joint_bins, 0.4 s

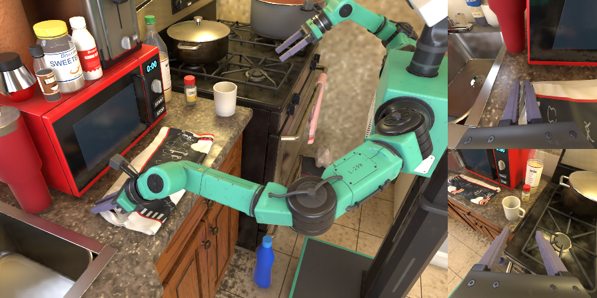R joints 142 97 -114 124 -83 66 5, 440 -214 188, 69 34 -64, 44 -90 0, 59. L joints 60 57 -61 68 50 -35 -150, 690 472 19, 81 14 -57, 17 -99 -1, 10. Torso joints 709. Camera 202 842 622, 31 -72 -62, -92 -39 0

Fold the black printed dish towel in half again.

128 128 128 128 128 128 128 188 128 127 128 130 125 127 132 15 128
